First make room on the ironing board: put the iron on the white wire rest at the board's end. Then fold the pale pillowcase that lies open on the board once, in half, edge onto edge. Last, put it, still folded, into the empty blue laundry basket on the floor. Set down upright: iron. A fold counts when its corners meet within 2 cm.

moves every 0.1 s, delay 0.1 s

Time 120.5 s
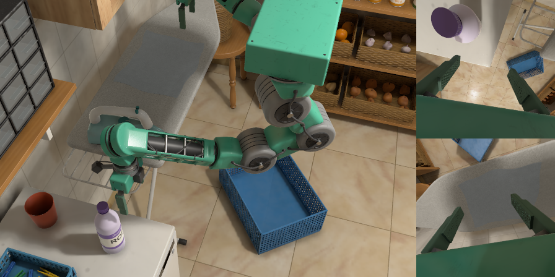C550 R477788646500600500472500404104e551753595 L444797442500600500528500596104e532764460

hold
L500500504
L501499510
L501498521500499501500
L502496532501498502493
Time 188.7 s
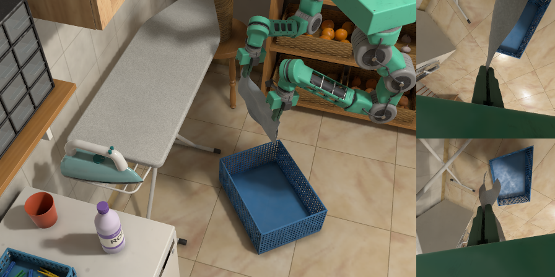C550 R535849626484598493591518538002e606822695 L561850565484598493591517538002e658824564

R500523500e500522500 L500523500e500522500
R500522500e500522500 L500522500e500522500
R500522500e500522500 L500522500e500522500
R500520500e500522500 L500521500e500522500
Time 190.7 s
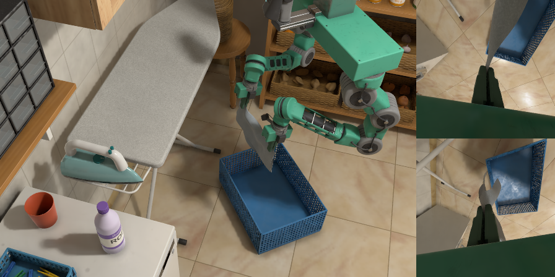C550 R535896627484598493591518538002e606868695 L562896565484598493591517538002e658871564

R500510500e499513499 L500510500e499513500
R500506500e500507500 L500506500e499507500
hold
hold
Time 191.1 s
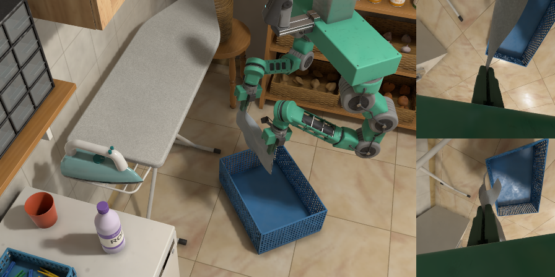C550 R535899626484598493591518538002e605874694 L562899565484598493591517538002e658876564

R500501500
L500501500
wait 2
R500506500 L500506500
R500512500 L501512500
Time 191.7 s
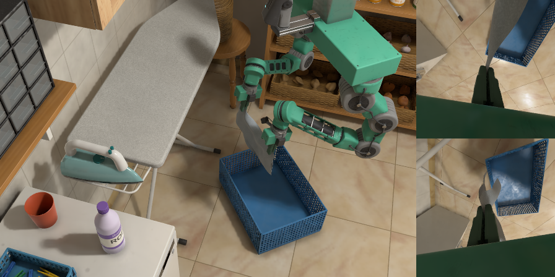C550 R535899626484598493591518538002e605874694 L561900565484598493591518538002e658876564

R501522500 L502523500
R502532500499500501500 L502532500500500501500
R503542500 L503541500
R503546500499499501500 L504545501500499502500
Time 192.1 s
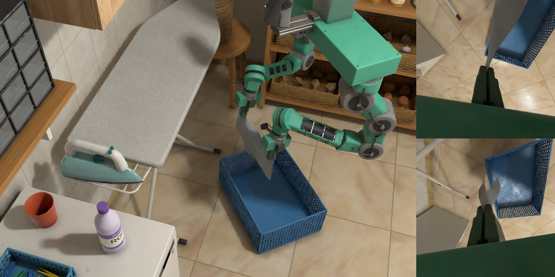C550 R536911626483598493591518538002e607875697 L562911564483598493591518538002e661878564

R503548500499499501500 L503548501499499502500
R503548500499500502500 L503549500
R503548500 L503548500
R503550500 L503549500500500502500
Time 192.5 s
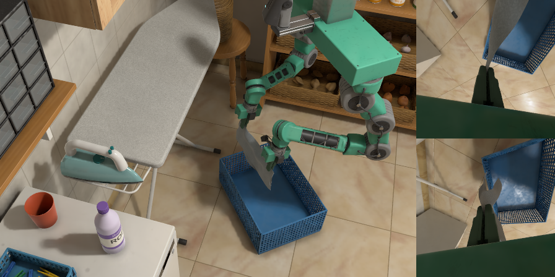C550 R537931627482598492590520538002e611876702 L564931565482598492590519538002e668878563

R502549499499499501500 L503548500
R503547499499499502500 L503547500500500502500
R503543500 L503543500
R502536501 L502537500
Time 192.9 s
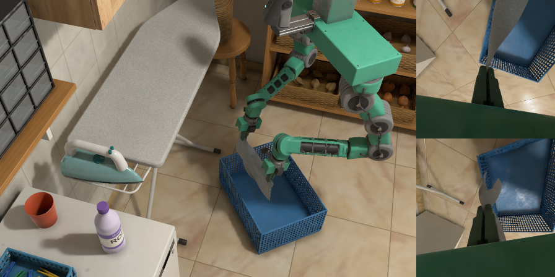C550 R538951626480598492590521539002e611877703 L565951565481598492590521538002e671878562

R501527501 L501527500499499501500
R501517500499500501500 L501517500
R501508500 L501508500500500501500
hold
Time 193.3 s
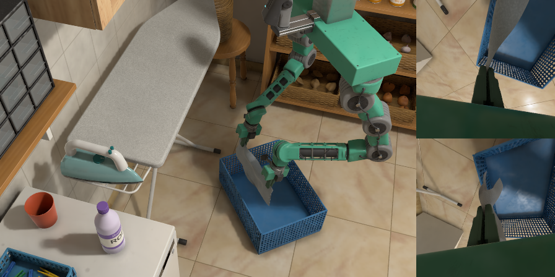C550 R539962627479597491590523538002e610878703 L566962565480597491589522539002e670879562

hold
hold
hold
hold
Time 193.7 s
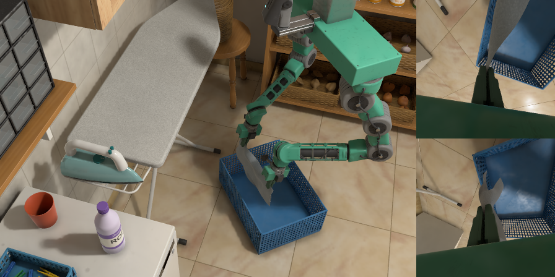C550 R539962627479597491590523538002e611878703 L566962565479597491589523539002e671879562

L499500500
hold
L499499500
hold
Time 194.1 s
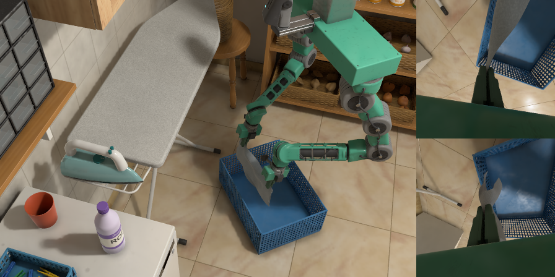C550 R539962627479597491590523538002e611878703 L565962565479597491589523539002e670879562

hold
hold
hold
hold
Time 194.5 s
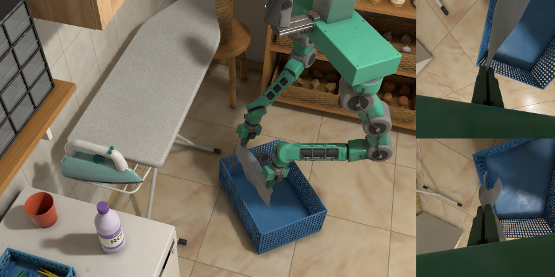C550 R539962627479597491590523538002e611878703 L565962565479597491589523539002e670879562

hold
hold
R500501500 L500501500
R500506500 L500506500
R500513500 L500513500
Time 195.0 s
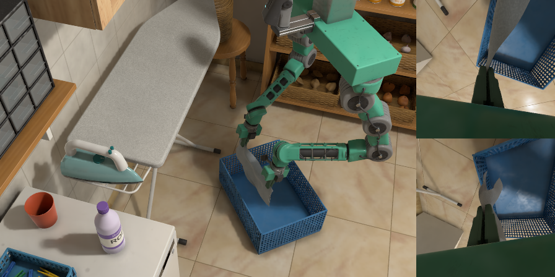C550 R539962627479597491590523538002e610878703 L565962565479597491589523539002e670879562

R500524500500500501500 L500524500500500501500
R500534500 L500534500
R501543500499500501500 L500543500499500502500
R500549499499499502500 L501549500
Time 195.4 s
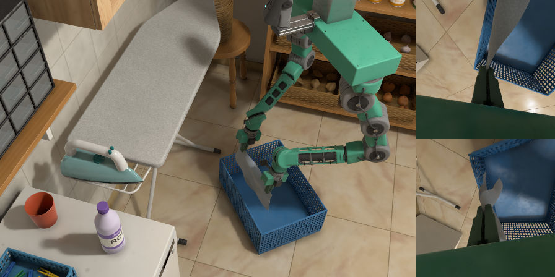C550 R539971627479597491589523538002e609880702 L565971565479597491589523539002e668880562

R500551500499499502500 L501551500500500502500
R500551500499500502500 L500551500500500502500
R500552500 L500552500499500502500
R501552500499500502500 L500552500499500502500
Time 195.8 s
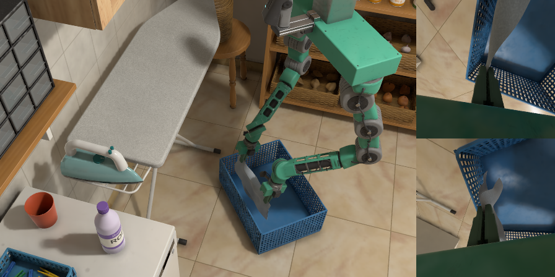C550 R539995626476597490589526538002e604883697 L565995565476597489589526538002e661884562

R501551500 L500552500500500502500
R501551501499500501500 L501551501500500502500
R502548501499500501500 L503547501
R504542502 L504542502
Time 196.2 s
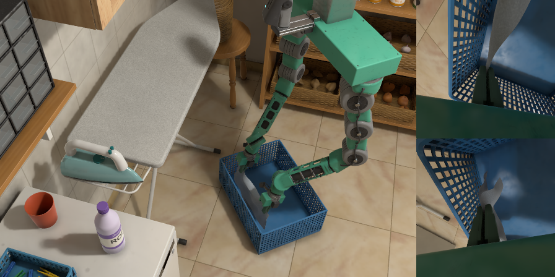C550 R539999627474596489588528538002e596888687 L566999565474596488588528538002e648888563

R509534503 L508535503
R513528505500499498500 L513528505501500499500
R518522507 L518522507501500498500
R521516508501500497500e495502494 L521516509501500497500e492502502
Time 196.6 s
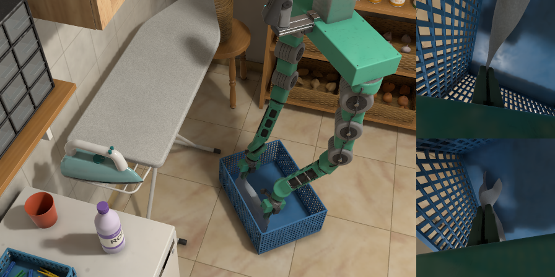C550 R543999628475596489588528538002e588889676 L569999567475596489588528538002e634889565

R524512510501500497500 L523512510501500497500
R525510511501500497500 L526510510502500497500
R526509511501500497500 L527509510502500497500
R526508510501500497500 L526508510502500497500
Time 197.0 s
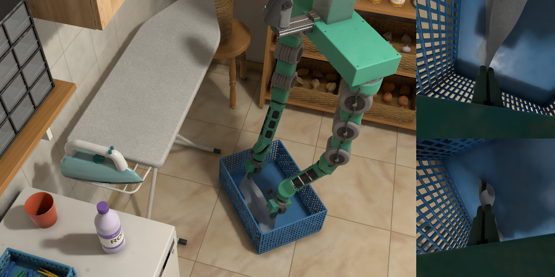C550 R553999633478597491589524539002e587890675 L579999571478597490589524539002e633890565

R525507509501500496500 L524507510501500497500
R525507510502500496500 L525507511502500496500
R525507510502500496500 L524507511502500496500
R525507510501500496500 L524507510502500496500
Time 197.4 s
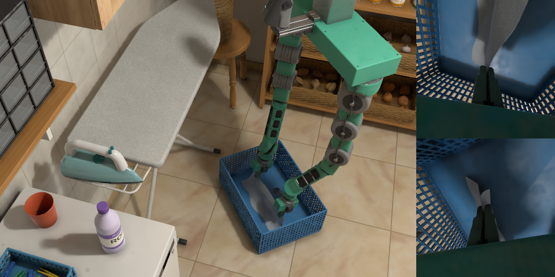C550 R563999637483598493590519539002e587890676 L590999576483598492590519539002e633890565

R523508509501500496500 L523507509502500496500
R522508509502500495500 L522508509502500496500
R521508507502499495500 L521508509502500495500
R521508507501499495500 L520508509502500495500
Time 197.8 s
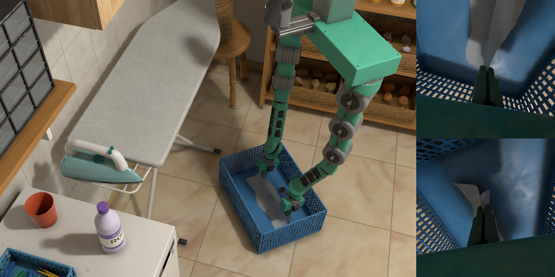C550 R573999641488599495591513539002e586890674 L600999579488599495591513540002e632890566

R519507508501500495500 L519507508502500496500
R517506507502500496500 L517506508502500496500e474496525
R513504505501500497500e498497470 L513503506e477496523
R507501502e499497478 L506501503501500498500
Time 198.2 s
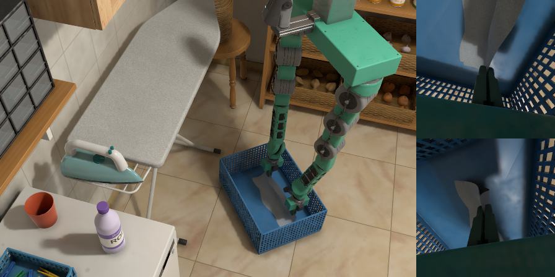C550 R581999644494600497591507540002e586890665 L607999583494600497591507540002e624889572

R503500502 L504500500
hold
R501500500501500499500
R500500502
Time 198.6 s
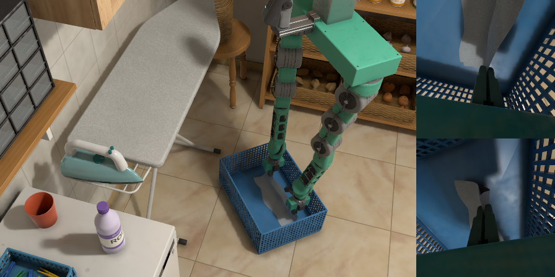C550 R582999645495600497592506540002e586889659 L608999583495600498592506540002e621889576

hold
hold
hold
hold
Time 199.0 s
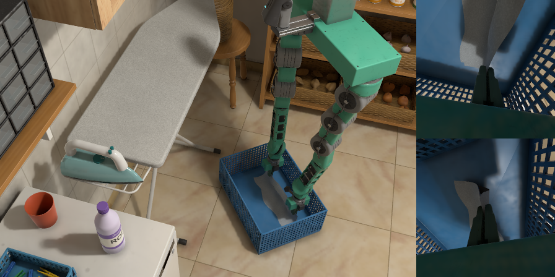C550 R582999645496600498592505540002e585889659 L608999583495600498592506540002e621888576

hold
R500500500500500501510 L500500500500500500510
R500500500
hold
hold
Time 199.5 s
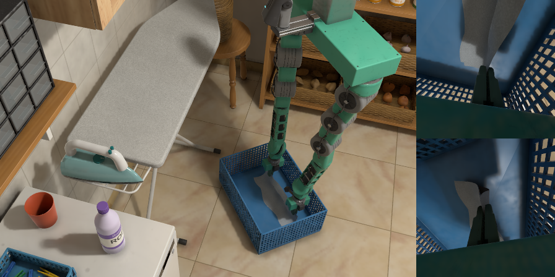C550 R582999645495600498592506540002e586889660 L608999583495600498592506540002e621888576

L500500500
R500500500
R500500500500500499513 L500500501500500500513
R501500501
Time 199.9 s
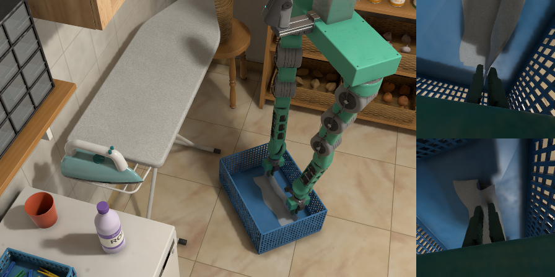C550 R582999645495600498592506540012e586889660 L608999583495600498592506540012e621888576

R501500500500500500521 L501500500500500500521
R502500501 L502500500
R503500501500500500519 L503501501500500500519
R503500501 L502500502
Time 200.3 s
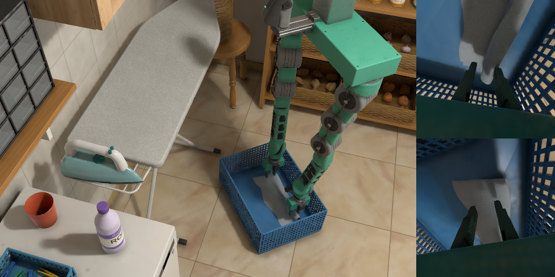C550 R582999645495600498592505540036e586889659 L609999583495600498592506540036e621889576

R503501501500500500518 L503500500500500500518
R502500500 L502500501
R501500502 L502500502
R501498500e501498501 L501499501e501499500
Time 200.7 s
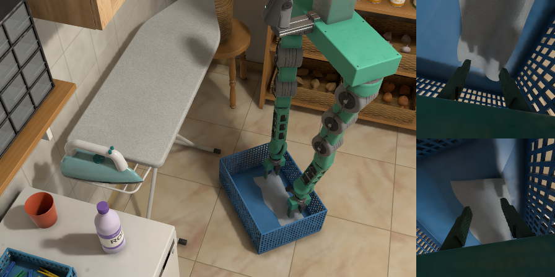C550 R583999646495600498592505540060e586889661 L610999584495600498592506540060e623889576

R501495500 L501496500
R500490499e495486445 L501490499e460487537
R498484498e491483440 L497484500e454483538
R495478499500500502500 L494478498
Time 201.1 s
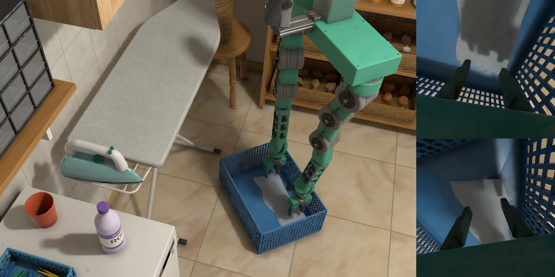C550 R584999646496600498592505540060e586886651 L611999585496600498592504540060e616886582

R494472500 L495473497498500503500
R495467499498501504500 L497467497
R490463496 L491463495498500505500
R483458494497500506500 L483458493498500507500
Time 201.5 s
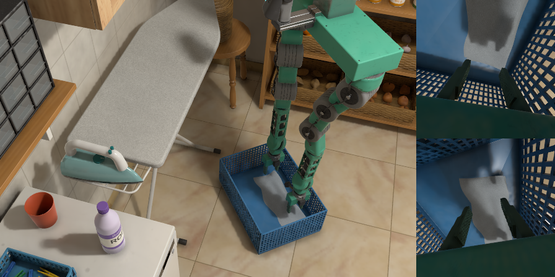C550 R582999645497600499592503540060e583876642 L608999584497600498592503540060e608876586

R478449493496500507500 L478450491498500508500
R477435494495500508500 L479436488498500509500
R475424492 L476425489498500510500
R470418490494500509500 L471419487
